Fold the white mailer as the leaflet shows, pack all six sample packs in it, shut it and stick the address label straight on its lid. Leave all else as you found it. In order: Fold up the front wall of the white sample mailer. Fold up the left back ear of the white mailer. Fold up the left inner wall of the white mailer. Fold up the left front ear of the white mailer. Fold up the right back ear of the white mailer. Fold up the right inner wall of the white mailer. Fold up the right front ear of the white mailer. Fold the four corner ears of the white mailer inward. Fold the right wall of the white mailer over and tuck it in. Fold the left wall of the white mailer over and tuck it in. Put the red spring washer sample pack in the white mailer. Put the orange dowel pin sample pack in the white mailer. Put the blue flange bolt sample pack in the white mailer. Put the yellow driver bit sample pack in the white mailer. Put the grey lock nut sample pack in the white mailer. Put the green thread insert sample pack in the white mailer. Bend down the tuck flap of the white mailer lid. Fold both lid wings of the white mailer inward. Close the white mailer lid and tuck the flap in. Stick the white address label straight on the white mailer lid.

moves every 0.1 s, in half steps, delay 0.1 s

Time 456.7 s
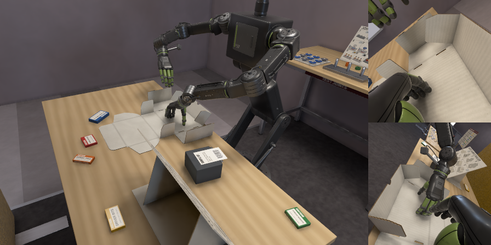C532 R476644582503599490530490405096t515488623i521604625m504605626r488603622l472600605e493596678 L491677539499600500563501422080t515503624i522407626m504409624r488405622l472405607e566600486

Rl500505498
R497500499t500510501i500495501m500495500r500494500l500498501
R491502509500496500500t500516501i500488501m500488500r500488500l501492504
R483502516503494501500t500515501i500489501r500488500
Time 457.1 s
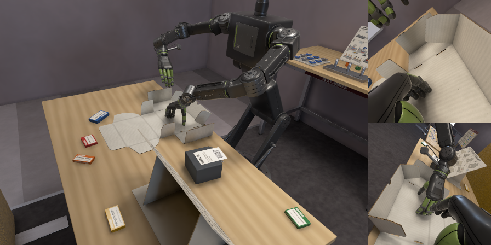C532 R476644583503599490531489405093t515494624i521601626m504603625r488602622l472602603e493596678 L491677539499600500563501422080t515503624i522407626m504409624r488405622l472405607e566600486

R479504521503494501500t500512500i500492499m500489500r500488500l501491505
R479504521503492501500t500513500i500492499m500488500r500488500l500482504
R480504520503492501500t500513500i500491500m500488500r500488500l500481503
R482502519503492501500t500513500i500489500m500488500r500488500
